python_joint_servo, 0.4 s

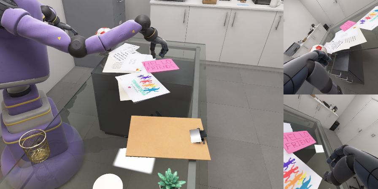R joints 62 37 -15 57 39 -73 -4, 660 -495 200, -1 1 -100, 100 -10 -1, 24, tips 17 21 106, 26 60 106, 7 60 106. L joints 62 21 -82 135 24 -114 92, 360 50 158, 0 0 -100, -100 0 0, 83, tips 17 11 104, 26 -92 107, 7 -92 107. Torso joints 325. Camera 83 -1277 656, 43 69 -59, 85 -52 0
right.servo_j([1.077, 0.654, -0.268, 0.987, 0.676, -1.275, -0.072])
right.gripper.move(0.024)
right.move_thumb(0.017, 0.021, 0.106)
right.move_index(0.026, 0.060, 0.106)
right.move_middle(0.007, 0.060, 0.106)
left.servo_j([1.090, 0.373, -1.437, 2.355, 0.412, -1.995, 1.614])
left.gripper.move(0.083)
left.move_thumb(0.017, 0.011, 0.104)
left.move_index(0.026, -0.092, 0.107)
left.move_middle(0.007, -0.092, 0.107)
torso.move(0.325)

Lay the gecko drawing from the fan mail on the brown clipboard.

right.servo_j([1.061, 0.678, -0.239, 1.082, 0.674, -1.323, -0.044])
right.move_thumb(0.017, 0.020, 0.106)
right.move_index(0.026, 0.060, 0.107)
right.move_middle(0.007, 0.060, 0.107)
left.servo_j([1.194, 0.363, -1.503, 2.390, 0.470, -2.010, 1.713])
torso.move(0.284)
